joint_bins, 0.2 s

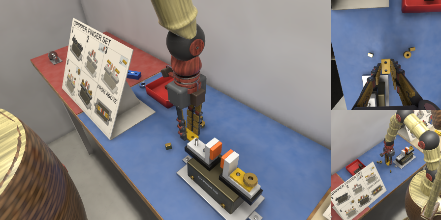R joints 23 28 43 91 1 18 82, 495 -192 62, 0 0 -100, 96 -26 0, 27. Torso joints 407. Camera 100 -436 554, 58 47 -66, 57 -82 -9

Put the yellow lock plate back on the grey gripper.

128 126 127 129 128 130 128 26 128
